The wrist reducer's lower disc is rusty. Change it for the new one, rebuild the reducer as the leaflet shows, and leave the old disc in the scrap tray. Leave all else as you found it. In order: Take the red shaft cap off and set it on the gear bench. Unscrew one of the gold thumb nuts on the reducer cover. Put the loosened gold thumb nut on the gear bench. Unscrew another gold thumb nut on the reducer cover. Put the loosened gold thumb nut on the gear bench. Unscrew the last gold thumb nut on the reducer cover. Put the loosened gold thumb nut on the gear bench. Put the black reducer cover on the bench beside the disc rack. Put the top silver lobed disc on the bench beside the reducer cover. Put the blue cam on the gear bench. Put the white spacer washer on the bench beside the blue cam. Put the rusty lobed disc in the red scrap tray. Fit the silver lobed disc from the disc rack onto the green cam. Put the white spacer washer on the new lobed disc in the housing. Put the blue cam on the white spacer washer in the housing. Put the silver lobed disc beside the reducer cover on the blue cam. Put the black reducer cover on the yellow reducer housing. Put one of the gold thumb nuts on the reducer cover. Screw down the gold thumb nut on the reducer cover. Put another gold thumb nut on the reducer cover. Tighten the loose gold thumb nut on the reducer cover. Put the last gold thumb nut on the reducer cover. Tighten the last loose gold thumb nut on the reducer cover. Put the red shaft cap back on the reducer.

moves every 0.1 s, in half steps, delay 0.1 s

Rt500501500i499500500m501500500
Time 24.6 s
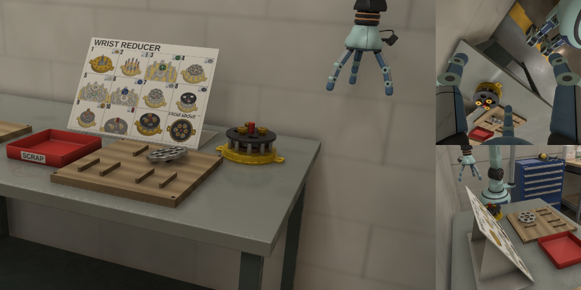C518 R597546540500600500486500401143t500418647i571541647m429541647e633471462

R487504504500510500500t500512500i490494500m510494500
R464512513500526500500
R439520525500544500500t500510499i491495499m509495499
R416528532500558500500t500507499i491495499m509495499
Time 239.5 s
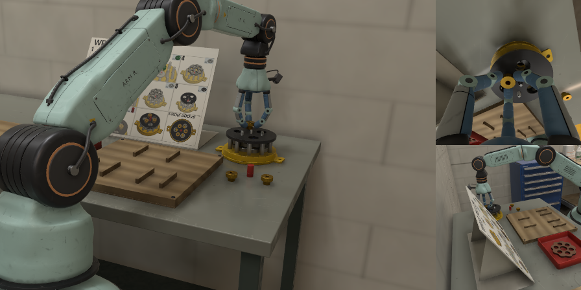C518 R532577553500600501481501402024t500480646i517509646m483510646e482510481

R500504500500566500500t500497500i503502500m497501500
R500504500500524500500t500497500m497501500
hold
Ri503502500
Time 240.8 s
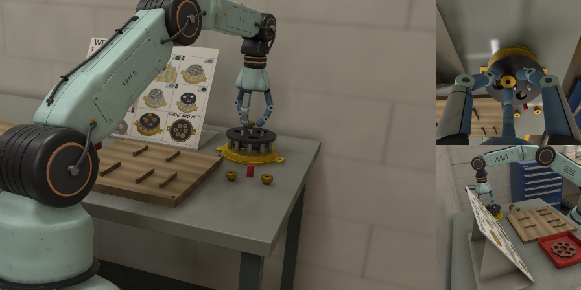C518 R532577553500600501577500436035t500475647i521512646m478513647e482510481

R500500500500382500500
R500500500500380500500
R500500500500382500500
R500500500500382500500
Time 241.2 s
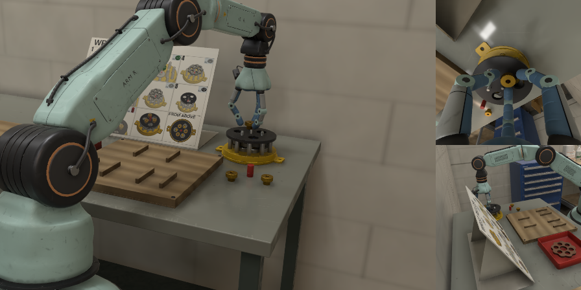C518 R532577553500600501598500519035t500475647i521512646m478513647e482509481

R500500500500382500500
R500500500500382500500
R500500500500382500500
R500500500500384500500
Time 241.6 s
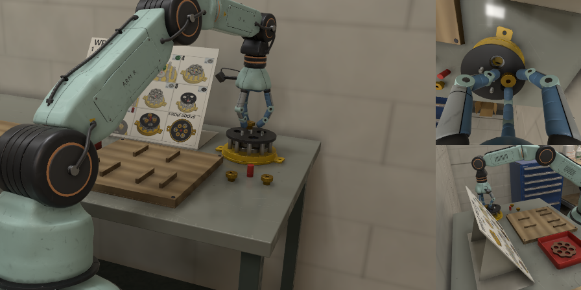C518 R532577553500600501546499589035t500475647i521512646m478513647e482509481

R500500500499384498500
R500500500499382498500
R500500500500382500500
R500500500500380500500
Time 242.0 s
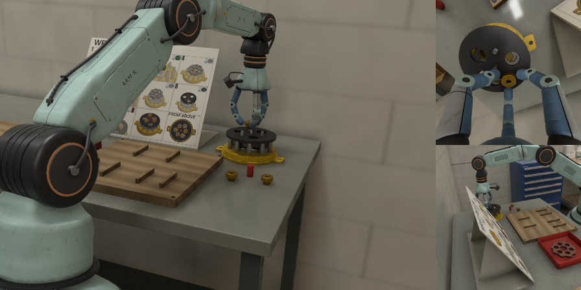C518 R532577553500600501460499592035t500475647i521512646m478513647e482509481

R500500500500382500500
R498500501500384500500
R500500500500384500500t500505500i496498500m505497500
R500500500499382498500
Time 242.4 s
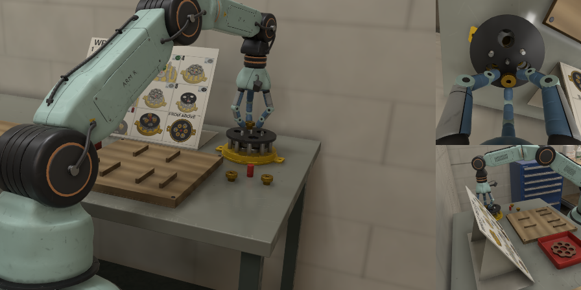C518 R532577553500600501404500527034t500475647i521512646m478513647e482510481

R500500500499380498500t500505500i496498500m505497500
R500500500500380500500t500504500i496498500m501499500
R500500500500434500500t500504498i496497498m506497497
R500500500500528500500t500508496i490493495m512494494
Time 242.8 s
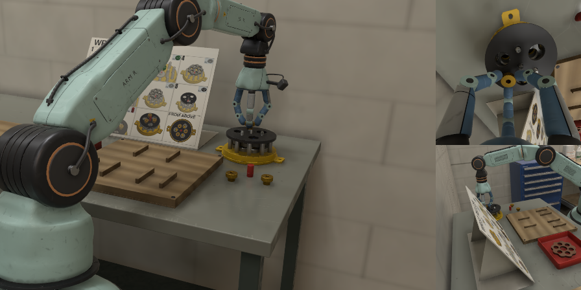C518 R532577553500600500417500445025t500480647i517511647m481509647e482510481

R500500500500596500500t500512494i485490491m518491490
R500500500500616500500i484492491
R500498500500618500500m515491492
R500498500500620500500i484493492
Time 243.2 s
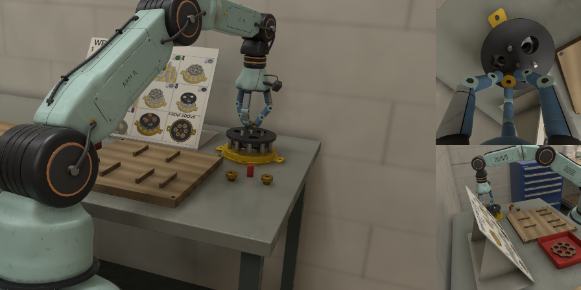C518 R532577553500600500402500521023t500481646i517509646m484509646e482510481

R500498500500618500500
R500498500500620500500
R500498500500618500500
R500498500500618500500
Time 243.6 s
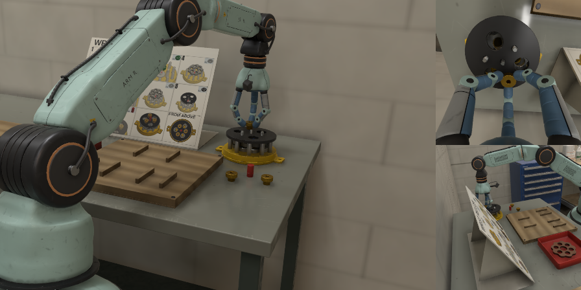C518 R532577553500600500455500589023t500481646i517509646m483509646e482510482

R500498500500618500500
R500498500500620500500
R500498500502618499500
R500498500502620499500
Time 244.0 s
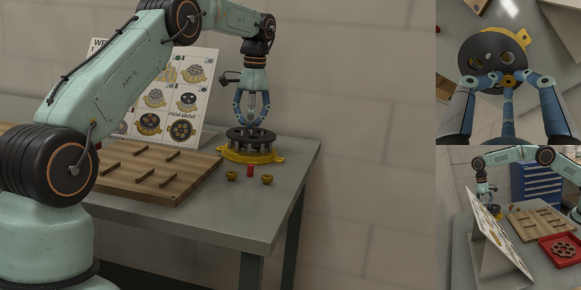C518 R532577553500600500530500595023t500481646i517509646m483509646e482510481

R500498500500620500500i484494492
R500498500501618502500
R500498500500620500500
R500498500500620500500
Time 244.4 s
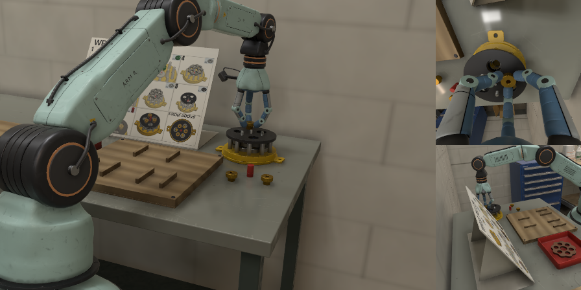C518 R532577553500600500594500535023t500481646i517509646m483509646e482510482

R500498500500618500500
R502498499500618500500
R500498500500618500500
R500498500502620499500
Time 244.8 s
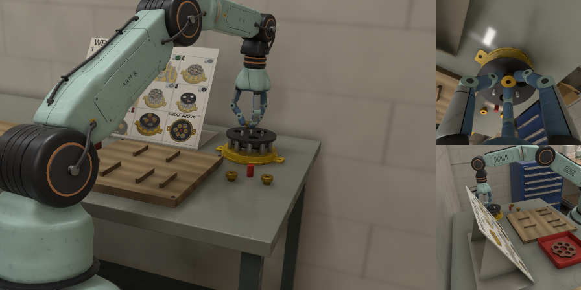C518 R532577553500600500587500450023t500481646i517509646m483509646e482510482

R500498500502620499500
R500498500500620500500
R500498500500620500500t500506497i492497496m508496496
R500498500500618500500t500499500i499500500m501500500
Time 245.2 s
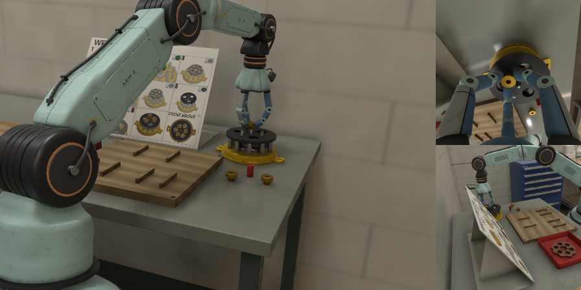C518 R532577553500600501504501400023t500481646i517510646m483509646e482509481

R500498500500592500500t500498500i502501500m498501500
R500498500500544500500t500496500i503502500m496502500
R500500500
hold
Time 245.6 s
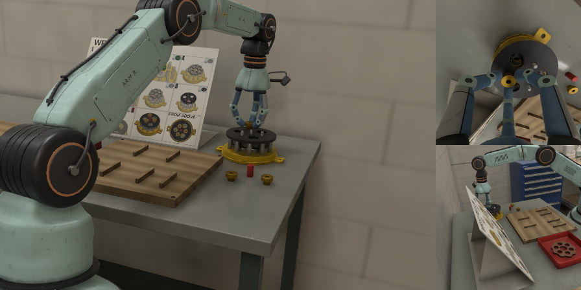C518 R532577553500600501462501407030t500477646i520511646m480511646e482509481

Rt500498500i501501500
Ri501501500m499501500
R500500500500492500500
R500500500500450500500i501501500
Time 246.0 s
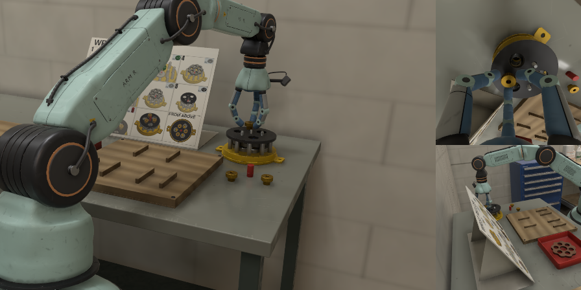C518 R532577553500600501465501406034t500475646i521512646m478512646e482509481

R499500498500406500500
R499500498500388500500
R500498500500382500500
R500500500500380500500
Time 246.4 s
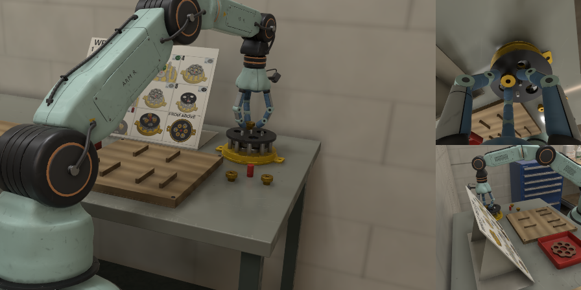C518 R532577553500600501551501414034t500475646i522513646m478512646e482509481

R500500500500382500500
R500500500500382500500
R500500500500382500500
R500500500500380500500
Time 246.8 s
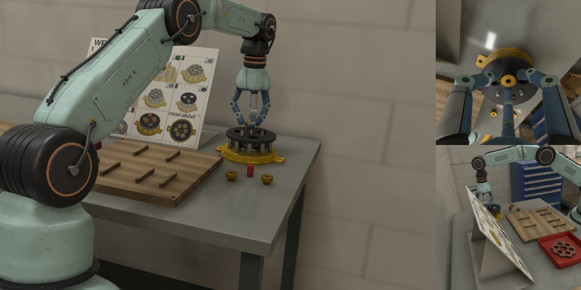C518 R532577553500600500599500486035t500475646i522513646m478512646e482510481

R500500500500382500500
R500500500500382500500
R500500500500382500500
R500500500500380500500
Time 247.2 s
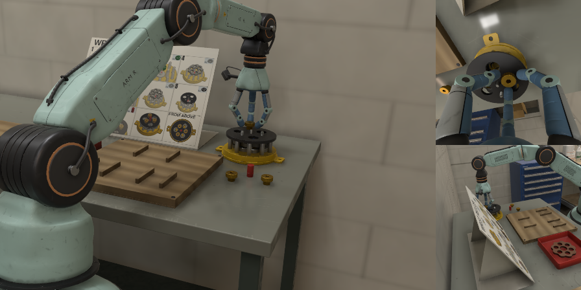C518 R532577553500600500580500560035t500475646i522513646m478512646e482510481

R500500500500380500500
R500500500500382500500
R500500500500382500500
R500500500500382500500
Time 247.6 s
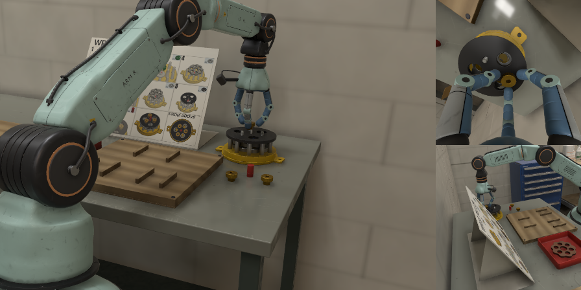C518 R532577553500600501493499600035t500475646i522513646m478512646e482510481

R500500500500380500500
R500500500499382498500
R500500500499382498500
R500500500500382500500
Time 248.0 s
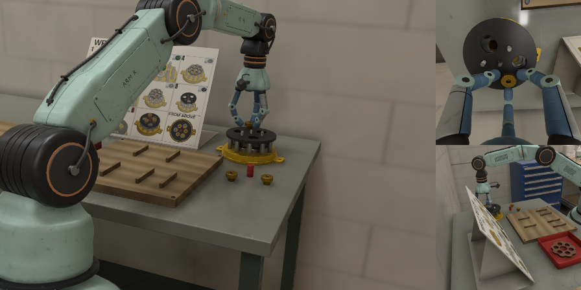C518 R532577553500600500417500556035t500475646i522513646m478512646e482509481

R500500500500380500500t500504500i497498500m504498500
R500500500500382500500
R500498500500380500500i497498500m504498500
R500500500500380500500t500504500i497498500m504498500
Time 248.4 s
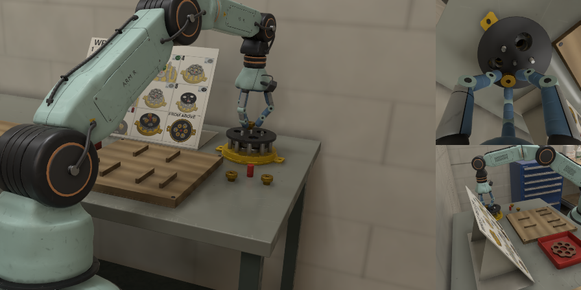C518 R532577553500600500402500482028t500479646i519511646m481511647e482510481

R500500500500398500500i497498500m501500500
R500500500500482500500t500499500i499500500m502499499
R500500500500568500500t500504498i494496497m508496496
R500500500500610500500t500509496i488493494m514492493
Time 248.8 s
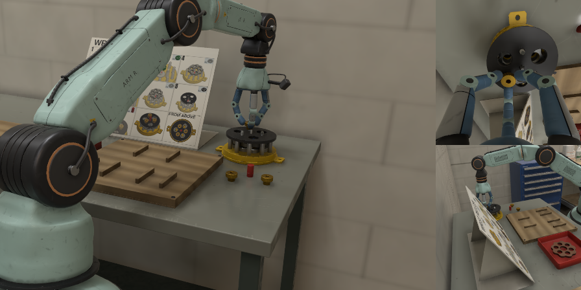C518 R532577553500600500406500465026t500479646i518510646m483511646e482510481

R500500500500620500500t500513494i485492492m516489491
R500500500500620500500m514489492
R500498500500620500500
R500498500500618500500t500511495
